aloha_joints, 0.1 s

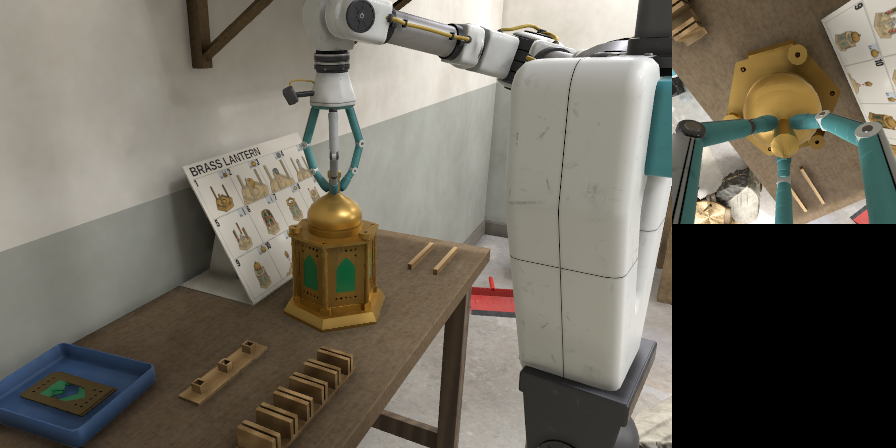R joints 96 56 -78 120 97 -103 114, 514 -248 244, 2 -3 -100, 64 -76 4, 16, tips 0 -14 198, 12 6 199, -13 8 199. Torso joints 347. Base. Camera -82 499 511, 59 -74 -33, -79 -62 -1
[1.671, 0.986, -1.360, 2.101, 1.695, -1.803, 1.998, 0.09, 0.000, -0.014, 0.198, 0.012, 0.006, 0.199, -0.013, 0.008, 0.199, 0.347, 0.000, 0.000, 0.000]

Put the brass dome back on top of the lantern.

[1.670, 0.985, -1.361, 2.099, 1.693, -1.803, 1.997, 0.11, 0.000, -0.016, 0.198, 0.014, 0.008, 0.199, -0.014, 0.009, 0.199, 0.347, 0.000, 0.000, 0.000]
